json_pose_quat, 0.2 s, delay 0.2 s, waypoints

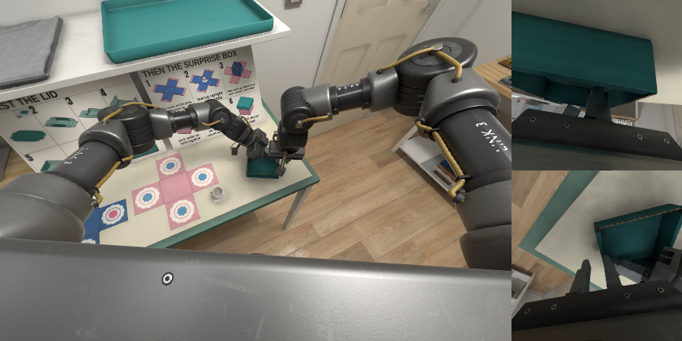R 519 -71 58, 26 0 -96, 1 100 0, 24. L 557 -40 23, -5 -71 -70, 100 -7 0, 0. Base. Head 3 59. Camera 116 5 635, 52 3 -85, 6 -100 0
{"right": {"position": [0.519, -0.071, 0.058], "rotation": [0.133, 0.003, 0.991, -0.001], "gripper": 0.024}, "left": {"position": [0.557, -0.040, 0.023], "rotation": [0.263, 0.675, 0.629, -0.281], "gripper": 0.000}, "base": [0.000, 0.000, 0.000], "head": [0.060, 1.024]}

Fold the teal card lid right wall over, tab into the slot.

{"right": {"position": [0.520, -0.072, 0.047], "rotation": [0.129, 0.002, 0.992, 0.003]}, "left": {"position": [0.556, -0.041, 0.018], "rotation": [0.259, 0.677, 0.627, -0.284]}, "head": [0.058, 1.024]}
